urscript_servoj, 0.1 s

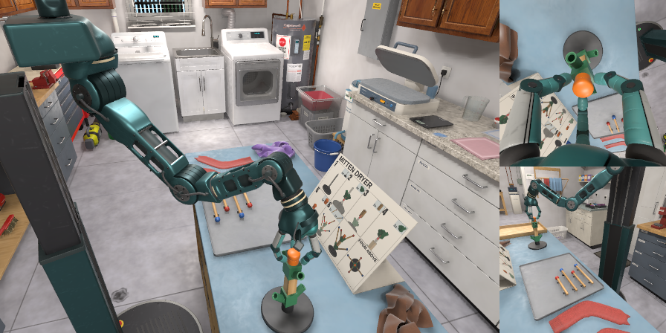R joints 54 42 80 -10 -83 -168, 393 -468 241, 0 0 -100, -36 93 0, 41, tips 0 -29 153, 25 14 153, -25 15 152. Torso joints 806. Base. Camera 7 -872 834, 45 73 -52, 85 -52 1
servoj([0.9488, 0.7352, 1.4025, -0.1668, -1.4567, -2.9235])
rq_move(184)
set_thumb([0.000, -0.029, 0.153])
set_index([0.025, 0.014, 0.153])
set_middle([-0.025, 0.015, 0.152])
set_torso([0.806])
set_base([0.000, 0.000, 0.0000])

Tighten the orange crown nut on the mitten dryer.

servoj([0.9489, 0.7356, 1.4021, -0.1681, -1.4582, -2.9202])
rq_move(196)
set_thumb([0.000, -0.024, 0.153])
set_index([0.021, 0.012, 0.153])
set_middle([-0.022, 0.013, 0.152])
set_base([0.000, 0.000, -0.0005])
